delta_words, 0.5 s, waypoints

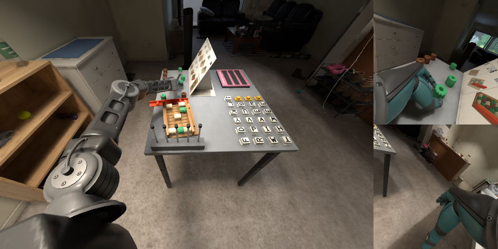R 409 392 -280, 0 100 0, 89 0 45, 96, tips 15 -12 123, 21 106 124, 4 106 125, -13 107 122. L -53 525 896, 55 59 59, 73 0 -69, 16, tips 15 -25 124, 16 -69 125, 6 -43 66, -10 -40 59. Base. Head 63 49. Camera 554, 0 75 66, 100 0 0

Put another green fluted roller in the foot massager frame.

R right 1 down 1 L up 70 near 20 close 15t501486497i501514497m500499497r500498497 B500500500 E499500
